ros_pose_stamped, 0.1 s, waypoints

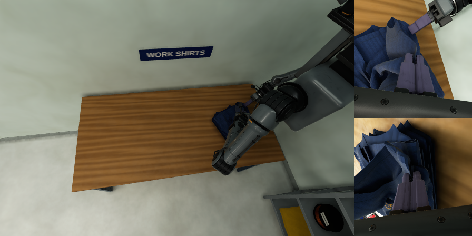R 252 -155 107, 1 63 -78, -1 -78 -63, 4. L 179 3 228, 31 -73 -60, -67 -62 41, 5. Base. Camera -27 792 1271, 35 -28 -89, -50 -86 8
right_pose: {position: {x: 0.2524, y: -0.1551, z: 0.1073}, orientation: {x: -0.943, y: 0.005, z: -0.003, w: 0.333}}
right_gripper: {position: 0.0036}
left_pose: {position: {x: 0.1792, y: 0.0029, z: 0.2281}, orientation: {x: 0.850, y: -0.281, z: 0.293, w: 0.335}}
left_gripper: {position: 0.0045}
base: {forward: 0.0000, left: 0.0000, turn_left: 0.000}

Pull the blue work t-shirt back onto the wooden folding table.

right_pose: {position: {x: 0.2534, y: -0.1519, z: 0.1122}, orientation: {x: -0.939, y: -0.004, z: -0.014, w: 0.343}}
right_gripper: {position: 0.0000}
left_pose: {position: {x: 0.1761, y: 0.0056, z: 0.2321}, orientation: {x: 0.848, y: -0.281, z: 0.296, w: 0.337}}
left_gripper: {position: 0.0060}
base: {forward: 0.0002, left: 0.0000, turn_left: 0.000}
